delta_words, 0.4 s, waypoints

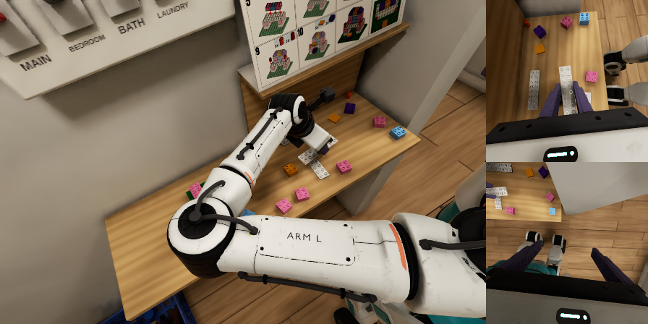R 520 370 462, 0 100 0, 92 0 39, 128. L 145 587 446, 40 87 28, 57 0 -82, 31. Base. Camera 652, -11 82 57, 99 13 0

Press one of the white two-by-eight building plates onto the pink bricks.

R right 0 tipaway 0 L left 126 up 18 near 65 cw 2 close 31 B500500500
